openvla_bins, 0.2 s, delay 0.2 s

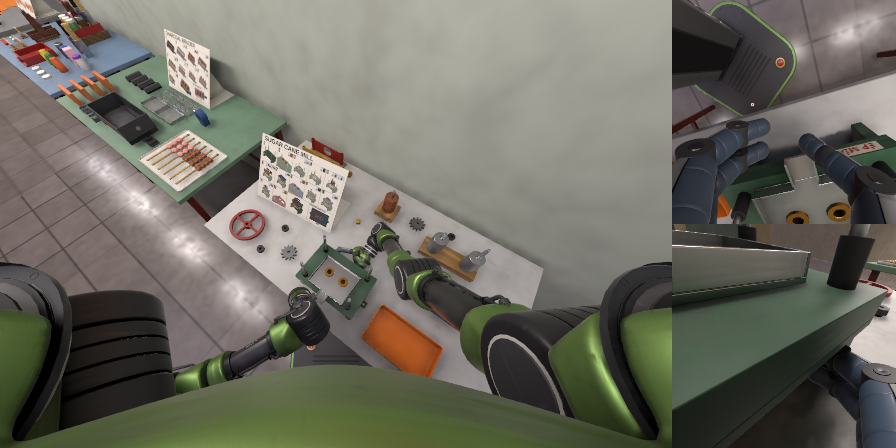R -11 162 934, -95 25 20, -18 -93 31, 40, tips 0 -29 146, 12 28 147, -12 28 147. L -90 280 735, 2 51 86, -50 -74 45, 26, tips 0 22 146, 12 -21 147, -12 -21 146. Base. Head 0 60. Camera 913, 0 -50 -87

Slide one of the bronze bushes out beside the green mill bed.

128 128 128 128 128 128 62 128 128 128 128 129 128 128 129 128 128 128 128 128 128 128 52 128 128 128 128 128 128 128 128 128 128 128 128 128 128
